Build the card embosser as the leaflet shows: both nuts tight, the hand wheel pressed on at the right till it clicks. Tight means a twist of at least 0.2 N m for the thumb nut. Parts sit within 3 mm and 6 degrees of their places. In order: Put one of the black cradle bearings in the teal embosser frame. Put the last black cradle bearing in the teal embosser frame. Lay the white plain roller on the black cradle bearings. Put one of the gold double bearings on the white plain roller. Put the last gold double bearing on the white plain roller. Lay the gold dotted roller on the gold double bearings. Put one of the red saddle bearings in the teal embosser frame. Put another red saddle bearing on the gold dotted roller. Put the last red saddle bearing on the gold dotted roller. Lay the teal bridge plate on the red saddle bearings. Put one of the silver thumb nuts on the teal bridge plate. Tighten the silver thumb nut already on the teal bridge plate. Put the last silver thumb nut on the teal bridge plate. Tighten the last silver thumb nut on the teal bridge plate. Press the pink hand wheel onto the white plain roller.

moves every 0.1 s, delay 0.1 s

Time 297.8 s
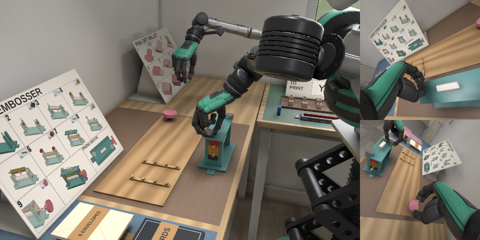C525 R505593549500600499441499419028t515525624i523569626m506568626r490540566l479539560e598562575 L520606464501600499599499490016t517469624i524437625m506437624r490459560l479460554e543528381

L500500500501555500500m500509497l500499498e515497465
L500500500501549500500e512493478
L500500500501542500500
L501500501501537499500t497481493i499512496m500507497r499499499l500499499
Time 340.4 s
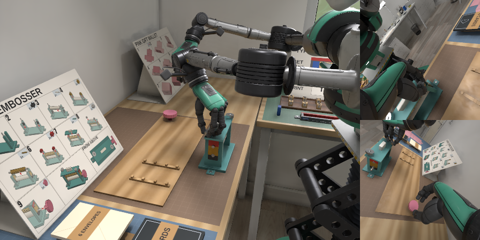C525 R505593549500600499441499419028t515525624i523569626m506568626r490540566l479539560e598562575 L519606463500600501430499571012t518467624i524443624m506437625r490457556l479458551e539546411

Lt497509499i500490500m500492500r500501504l500501503
Lt497512500i500486501m501492501r500501505l500502505
Lt497512500i500485500m500495500r500501506l500502507
Lt499504501i500492501r500501506
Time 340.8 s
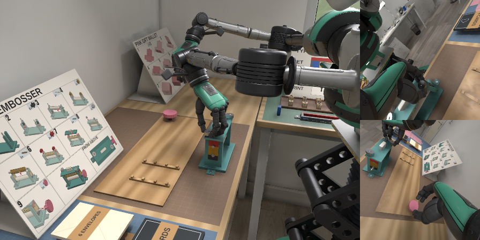C525 R505593549500600499441499419028t515525624i523569626m506568626r490540566l479539560e598562576 L520606464500600501430499571031t515477624i524432625m506429625r490458560l479460554e539546411

Li500499501r500501505l500501504
Lt500497500
Li500503500
L500498500t500499500r500500501
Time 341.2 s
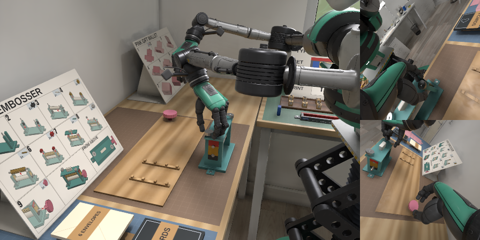C525 R505593549500600499441499419028t515525624i523569626m506568626r490540566l479539560e598562575 L520606463500600501430499571036t515479624i524427626m506429625r490460565l479461559e539546411

L500495500
L499491500e500492501
L500487501500498500500e501490499
L500484501500494501500e500489499
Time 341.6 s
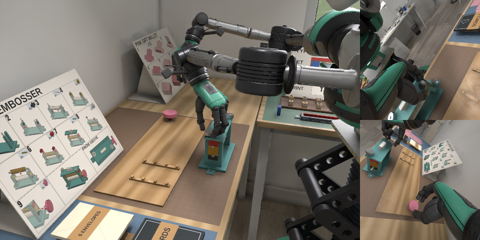C525 R505593549500600499441499419028t515525624i523569626m506568626r490540566l479539560e598562576 L520604463500600501430499571034t515478624i524429625m506429625r490460566l479461559e539544411

L503485504500485500500e501493496
L506490508500474500500e500499494
L509495512500465500500e499503492
L509499513500462500500e498504487
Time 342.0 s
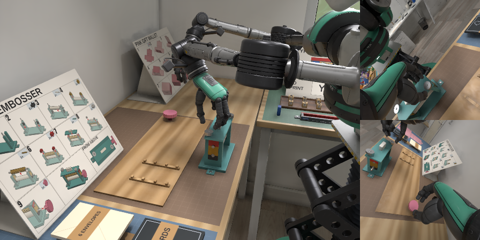C525 R505593549500600499441499419028t515525624i523569626m506568626r490540566l479539560e598562575 L521599466499600501414499551034t515478624i524429625m506429625r490460566l479461559e539542409

L509499514501461500500e497503483
L509499514501461500500e497503479
L509498514501461500500e498501476
L510499514501461499500e499499473
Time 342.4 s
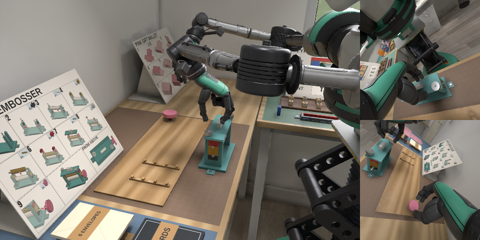C525 R505593549500600499441499419028t515525624i523569626m506568626r490540566l479539560e598562576 L524599471498600500400498506034t515478624i524429625m506429625r490460566l479461559e538543404

L510499515501460499500e500498472
L509499515501460500500e501496472
L509499514501461501500e503493472
L509500514501461500500e504490474
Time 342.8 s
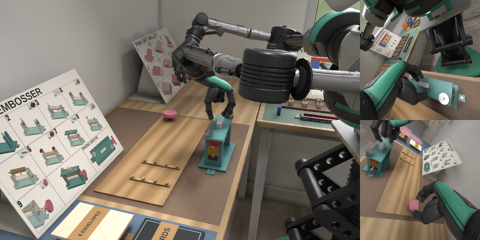C525 R505593549500600499441499419028t515525624i523569626m506568626r490540566l479539560e598562576 L528599477499600499412499453034t515478624i524429625m506429625r490460566l479461559e538542394

L510500514501461500500e505486477
L510500514501461500500e506481480
L510499514501461501500e508472486
L510500514501460501500e510463494
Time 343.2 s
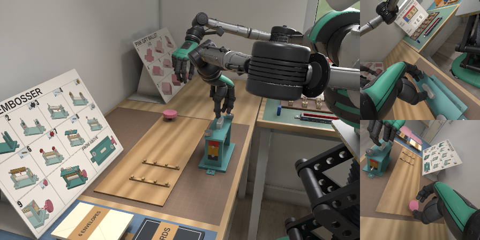C525 R505593549500600499441499419028t515525624i523569626m506568626r490540566l479539560e598562575 L532599483499600499449499414034t515478624i524429625m506429625r490460566l479461559e540537385

L510499514501461501500e514451507
L510500515500462500500e520439524
L509499515500465500500e531429541
L508499513500468501500e544427556
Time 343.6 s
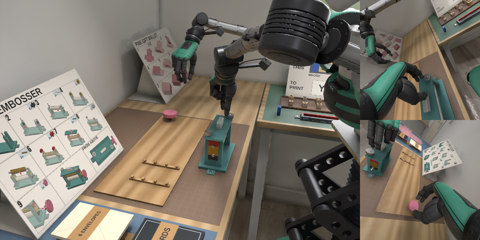C525 R505593549500600499441499419028t515525624i523569626m506568626r490540566l479539560e598562576 L536599488500600499501499400034t515478624i524429625m506429625r490460566l479461559e545518388

L508500510500471501500
L507504509500475500500
L504509505500482500500
hold
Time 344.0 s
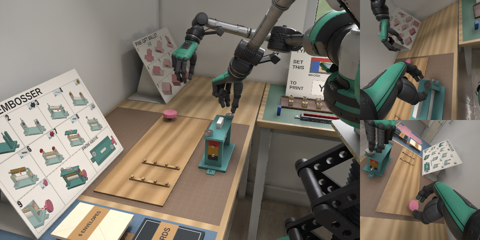C525 R505593549500600499441499419028t515525624i523569626m506568626r490540566l479539560e598562575 L539600494500600499543499410034t515478624i524429625m506429625r490460566l479461559e573490421

L499502500500497501500
hold
hold
hold
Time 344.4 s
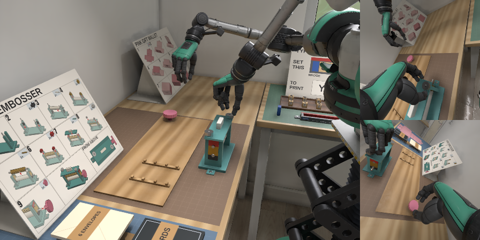C525 R505593549500600499441499419028t515525624i523569626m506568626r490540566l479539560e598562575 L539601494500600499548499412034t515478624i524429625m506429625r490460566l479461559e579489426

hold
hold
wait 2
L501500500
hold
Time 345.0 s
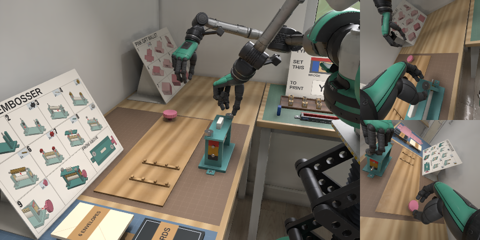C525 R505593549500600499441499419028t515525624i523569626m506568626r490540566l479539560e598562575 L539601494500600499547499412034t515478624i524429625m506429625r490460566l479461559e579489426

hold
L500499500
hold
hold
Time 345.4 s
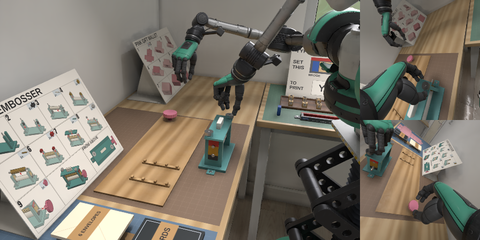C525 R505593549500600499441499419028t515525624i523569626m506568626r490540566l479539560e598562575 L539601494500600499547499412034t515478624i524429625m506429625r490460566l479461559e579489426

L501500500500501499500
L502500501500506499500
L502500501501512499500
L500500500501517500500
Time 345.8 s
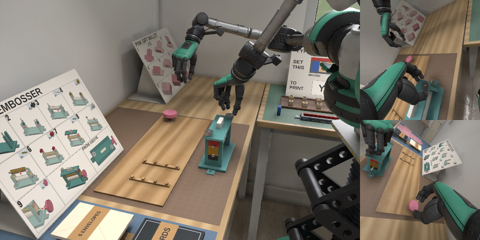C525 R505593550500600499441499419028t515525624i523569626m506568626r490540566l479539560e598562576 L540601494500600498543498410034t515478624i524429625m506429625r490460566l479461559e568492417

L498501499501520500500e432557433
L499501499500523500500e443567441
L500501498500523499500
L501505499501515499500
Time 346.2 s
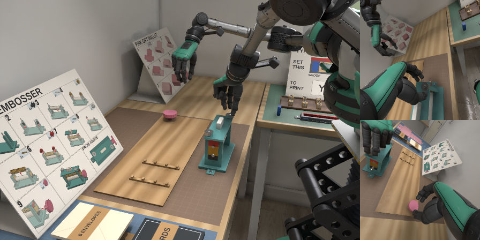C525 R505593549500600499441499419028t515525624i523569626m506568626r490540566l479539560e598562575 L539601494500600499515499401034t515478624i524429625m506429625r490460566l479461559e546515395

L501510500
L501511501500501500500
L501509501
L500505500
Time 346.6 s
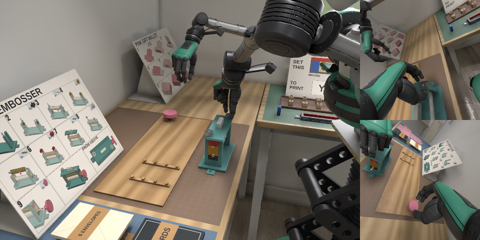C525 R505593549500600499441499419028t515525624i523569626m506568626r490540566l479539560e598562575 L540604494501600500506499400034t515478624i524429625m506429625r490460566l479461559e544520394

hold
hold
hold
L501501500500500501500t500495500i500505500m501504500
L501502501
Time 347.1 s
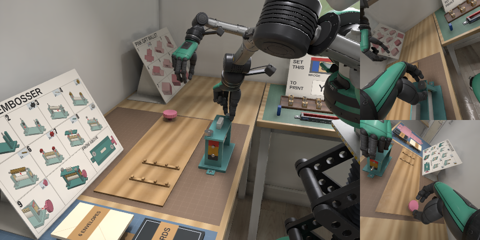C525 R505593549500600499441499419028t515525624i523569626m506568626r490540566l479539560e598562575 L540606494501600499506499400034t515478624i524429625m506429625r490460566l479461559e544520394

Lt500495500i500505500m500504500
Lt500496500i500505500m500505500
Lt500501500i500505500
Lt500501500i500505500m500505500
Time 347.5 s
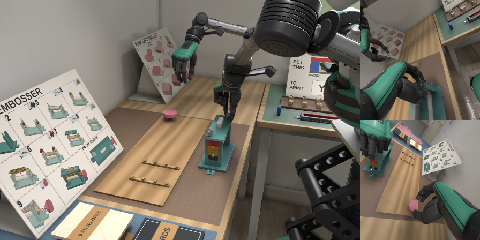C525 R505593549500600499441499419028t515525624i523569626m506568626r490540566l479539560e598562575 L540606494500600499506499400022t515473625i524436625m506435625r490460566l479461559e544520395

Li500505500m499500500
L500500500500502500500t500498500i500501500m500501500
L500500500500508500500t501485496i499506497m500506497r500500499l500499499
L499500499500515500500t503475492i498510496m500511496r500500497l501500497
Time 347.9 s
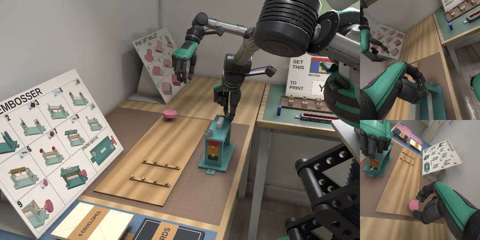C525 R505593549500600499441499419028t515525624i523569626m506568626r490540566l479539560e598562575 L540606495500600499506499400021t515474625i524439626m506436625r490460566l479461559e543520395

L499500499500521500500t502478493l501499497
L499499500500524500500t501484495i499507498m499508497r500500497
L500500500500524500500t500482494i498510497m499509496r500500497l500500498
L500500500501522500500t499479493i498512496m500510496l500500498e496522503
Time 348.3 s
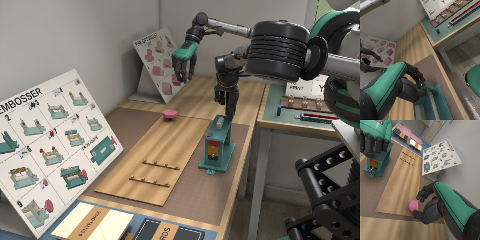C525 R505593549500600499441499419028t515525624i523569626m506568626r490540566l479539560e598562575 L540606494500600499476499403014t518469624i524440625m506439624r490460563l479460556e539537391

L501500500501514500500t498476491i497515495m500510496r500500497l500500498
L500499501500506500500t498474489i498513494m500509495r500500497l500499498
Lt498472487i497515494m500511495l500499498
Lr500499497l500499498
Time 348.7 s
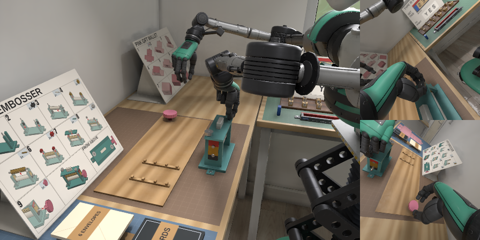C525 R505593549500600499441499419028t515525624i523569626m506568626r490540566l479539560e598562575 L540607494500600500460500408009t518466623i523442625m505442624r490459560l479460554e539539392

hold
L500499501500505500500t497472487l500499499
L500499501500513500500i498515493r499499499
L500499501500515500500
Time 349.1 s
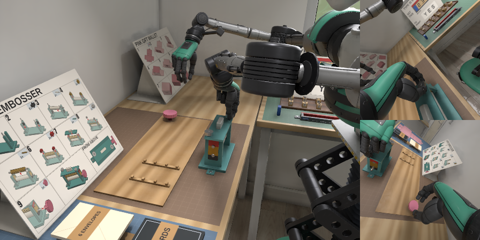C525 R505593549500600499441499419028t515525624i523569626m506568626r490540566l479539560e598562575 L540607494500600499456499410009t519466623i523442625m506442624r490459557l479459552e538541393

Lt495473487i498516493r499499499l499499499
hold
L501499500t492473487m500509495
L501499500500501500500
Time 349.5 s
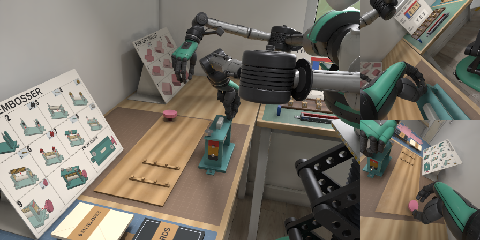C525 R505593549500600499441499419028t515525624i523569626m506568626r490540566l479539560e598562575 L539607494500600499447499415008t521466623i523442624m506443623r489457556l478458551e538543395

hold
Lt491473487m500509496r500499500
L501499500500502500500
L501499500500509500500
L502499501500516500500t490473487
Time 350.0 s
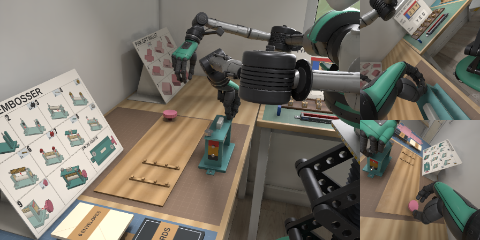C525 R505593549500600499441499419028t515525624i523569626m506568626r490540566l479539560e598562575 L539607494500600500446500416008t520466623i523442625m506443623r489457556l478458551e538543395

L502499501500514500500
Lt489473487i498513494
hold
Lt488473487i498511495m499511494
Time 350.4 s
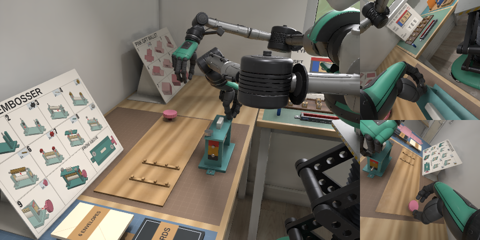C525 R505593549500600499441499419028t515525624i523569626m506568626r490540566l479539560e598562575 L540607494500600499434500425008t519466623i524445623m506441624r489457556l478458551e538546397

hold
R495508498503499504500t500495500i500505500m500506500 Lt495486495i499505498m500506497
R486521494507496511500t500489500i500511500m500511500 L498498502t501500500i500499500m501500500
R478534491511493517500t500484500i500516500m500516500 Lt501501500m501499500
R473539489513492521500t500483500i500516500m500516500 Lt499502500i500499500m501498500
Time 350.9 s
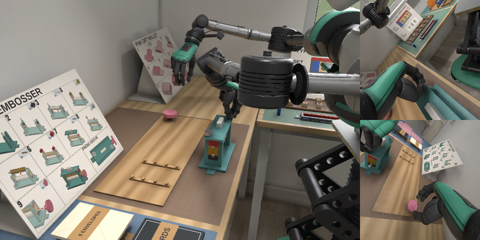C525 R503597548494600503443499418037t515521624i523573626m506573626r490540566l479539560e598563575 L540606494500600499434500425009t520466623i524444624m506441624r489457556l478458551e538546398

R475539489512493521500 L499498501t498501500i500499500m500498500
R481538492510494517500 L499497500t498502500i500498500m500497500
R488530495506496511500t500498500 Lt496508500i500489501m500491501r500502503l501502503
R494516498503498506500 L499498500t494511500i500485501m500490501r500501503l500501503
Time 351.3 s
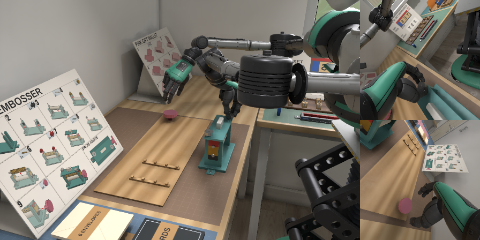C525 R491614545466592518452500412069t515504624i523589626m506589626r490540566l479539560e598570574 L540606494500600500434500425016t521470624i524441624m506438624r489457556l478458551e538546398

L499490499t493511500i499487501r501502507l500502504
L499475497500499500500t497504500i499494500m500496500r500501504l501502504e501485495
R501499500 L493470487500494500500i500499500r500501505l501502505
L483478471500486500500i500501500r500501504l501501504
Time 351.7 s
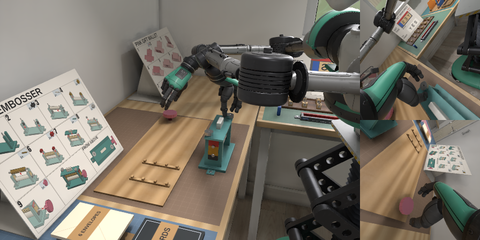C525 R490616545463591519453499412069t515504624i523589626m506589626r490540566l479539560e599571574 L539599493500600500435500424038t514481624i523427625m506428625r490459562l479461556e538541395

L475489458500480500500
L471494451500478500500e512489447
L471495451500477500500r500500501l500500501
L471497452500477500500
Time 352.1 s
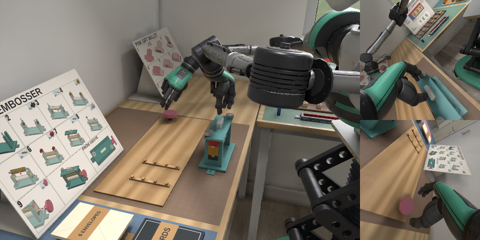C525 R490616544463591519453499412069t515504624i523589626m506589626r490540566l479539560e599571574 L531595479500600500454500411037t515480624i524428625m506428625r490460566l479461559e541539380

L473499454499478500500
L475499456499479500500e519496464
L481499467500484500500e516496473
L490499483500492500500
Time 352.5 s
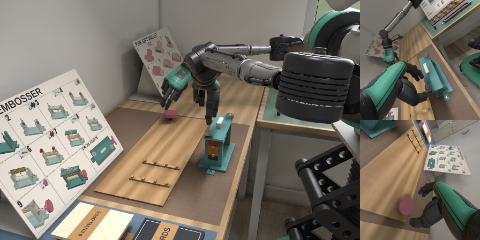C525 R490616545463591519453499412069t515504624i523589626m506589626r490540566l479539560e599571574 L519594461500600500483500401037t515480624i524428625m506428625r490460566l479461560e548537362

hold
hold
hold
R501513500
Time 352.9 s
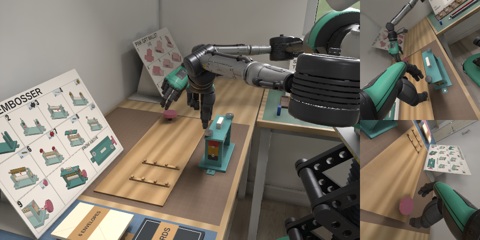C525 R490616545463591519453499412069t515504624i523589626m506589626r490540566l479539560e599571574 L517594457500600500490500400037t515480624i524428625m506428625r490460566l479461560e550536359

R501526501
R501530501
R500522501 L500500500
R501513500
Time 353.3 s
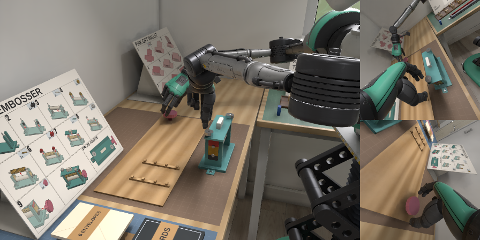C525 R490625545463591519453499412070t515504624i523589626m506589626r490540566l479539560e599574572 L517594457500600500490500400037t515480624i524428625m506428625r490460566l479461560e550536359

hold
hold
hold
hold
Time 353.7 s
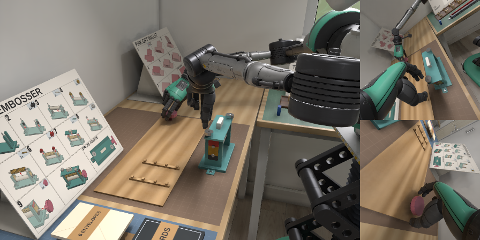C525 R491627545463591519453499412070t515504624i523589626m506589626r490540566l479539560e599574572 L517594457500600500490500400037t515480624i524428625m506428625r490460566l479461560e550536359

Rt500505500i500496500m500495500
hold
R500499500m500495500
Rt500504500i500496500m500495500
Rt500504500i500496500m500495500
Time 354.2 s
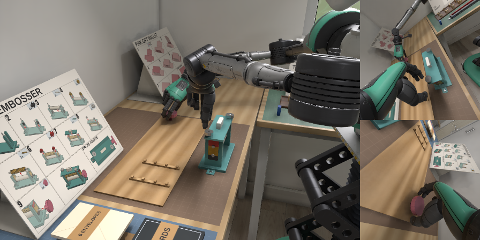C525 R491627545463591519453499412061t515509624i523585626m506584626r490540566l479539560e599574572 L517594457500600500490500400037t515480624i524428625m506428625r490460566l479461560e550536359

Rt500504500i500496500m500495500
Rt500504500i500496500m500494500
Rt500504500i500495500m500498500
Rt500504500i500495500m500500499
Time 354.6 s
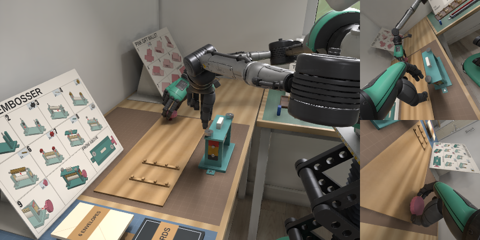C525 R491627545463591519453499412051t515513625i523579626m506579626r490540566l479539560e599574572 L517594457500600500490500400037t515480624i524428625m506428625r490460566l479461560e550536359

Rt500499500i500495500
Rt500506500i500497500m500495499
Rt501520497i499491499m500488498r500500498l500500498
Rt503534492i499485497m500482496r500500497l500500497
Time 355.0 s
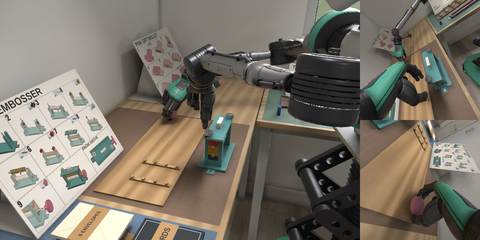C525 R491627545463591519453499412049t515514625i523577626m506578625r490540566l479539559e599574572 L517594457500600500490500400037t515480624i524428625m506428625r490460566l479461560e550536359

Rt503536490i499482496m500482495
R500498500t503537489i498481495m500480494r500500497l501500497
R499496500r500500497
R499490500l501501497
